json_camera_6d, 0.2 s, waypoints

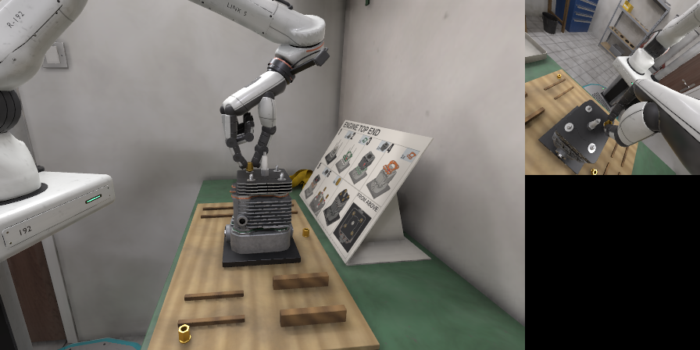R -29 -33 611, 1 96 27, -96 9 -27, 0, tips 20 52 176, 23 81 177, 9 62 94, -14 58 83, -31 58 75. Base. Camera 1144, -1 -96 -28
{"arm": {"position": [-0.029, -0.033, 0.611], "rotation": [0.283, 0.257, -0.924, -0.959, 0.087, -0.270], "gripper": 0.000, "thumb": [0.020, 0.052, 0.176], "index": [0.023, 0.081, 0.177], "middle": [0.009, 0.062, 0.094], "ring": [-0.014, 0.058, 0.083], "little": [-0.031, 0.058, 0.075]}, "base": [0.000, 0.000, 0.000]}

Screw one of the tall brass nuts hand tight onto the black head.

{"arm": {"position": [-0.029, -0.033, 0.610], "rotation": [-0.140, 0.280, -0.950, -0.990, -0.030, 0.137], "gripper": 0.001, "thumb": [0.024, 0.075, 0.168], "index": [0.026, 0.060, 0.169], "middle": [0.009, 0.062, 0.090], "ring": [-0.014, 0.059, 0.080], "little": [-0.031, 0.059, 0.072]}, "base": [0.000, 0.000, 0.000]}
